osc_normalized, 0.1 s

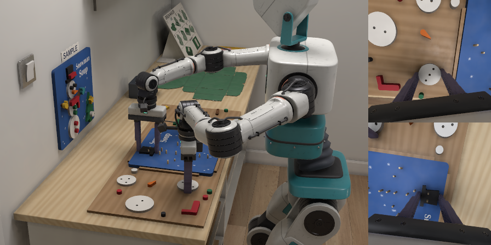R 554 20 833, 0 0 -100, 100 -5 0, 57. L 372 220 822, 0 0 -100, 17 -99 0, 69. Base. Camera 132 1714 1701, 15 -90 -40, -98 -17 1

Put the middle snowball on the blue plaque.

[0.000, 0.000, 0.056, 0.000, 0.000, 0.000, -0.04, 0.000, 0.000, 0.000, 0.000, 0.000, 0.000, 0.08, 0.000, 0.000, 0.000]
